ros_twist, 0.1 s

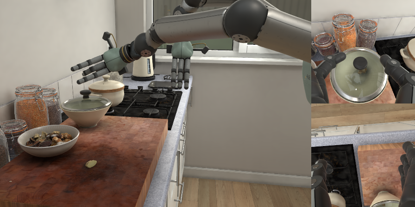R 574 -73 1136, 0 0 -100, 0 100 0, 126, tips 0 -75 145, 23 74 147, 0 74 147, -23 74 147. L 882 25 1179, 87 -22 -43, -25 -97 0, 60, tips 0 39 144, 23 -101 131, 0 -38 147, -23 -102 129. Camera 493 1002 1371, 16 -94 -29, -99 -16 0

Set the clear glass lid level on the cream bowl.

right_twist: {linear: {x: 0.000, y: 0.000, z: 0.000}, angular: {x: 0.00, y: 0.00, z: 0.00}}
right_gripper: {position: 0.126}
right_thumb: {thumb_x: 0.000, thumb_y: 0.000, thumb_z: 0.000}
right_index: {index_x: 0.000, index_y: 0.000, index_z: 0.000}
right_middle: {middle_x: 0.000, middle_y: 0.000, middle_z: 0.000}
right_ring: {ring_x: 0.000, ring_y: 0.000, ring_z: 0.000}
left_twist: {linear: {x: -0.072, y: 0.021, z: 0.093}, angular: {x: 0.00, y: 0.00, z: 0.00}}
left_gripper: {position: 0.060}
left_thumb: {thumb_x: 0.000, thumb_y: 0.000, thumb_z: 0.000}
left_index: {index_x: 0.000, index_y: 0.000, index_z: 0.000}
left_middle: {middle_x: 0.000, middle_y: 0.000, middle_z: 0.000}
left_ring: {ring_x: 0.000, ring_y: 0.000, ring_z: 0.000}
